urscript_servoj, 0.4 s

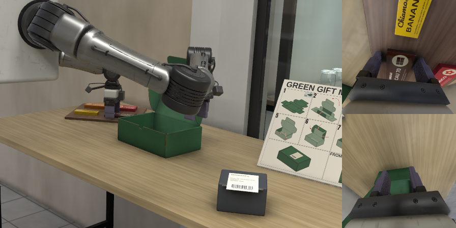R joints 58 49 -64 109 71 -98 -47, 488 -256 162, 0 0 -100, -98 -19 0, 46. L joints 51 54 -70 91 68 -78 -5, 508 358 27, -1 0 -100, 65 76 -1, 79. Torso joints 350. Base. Camera -422 -1490 532, 54 81 -24, 84 -54 4
servoj([1.0177, 0.8609, -1.1091, 1.9081, 1.2445, -1.7061, -0.8181]) # right
rq_move(131) # right
servoj([0.8874, 0.9382, -1.2300, 1.5879, 1.1799, -1.3591, -0.0892]) # left
rq_move(42) # left
set_torso([0.350])
set_base([0.000, 0.000, 0.0000])

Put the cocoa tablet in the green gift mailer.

rq_move(64) # left
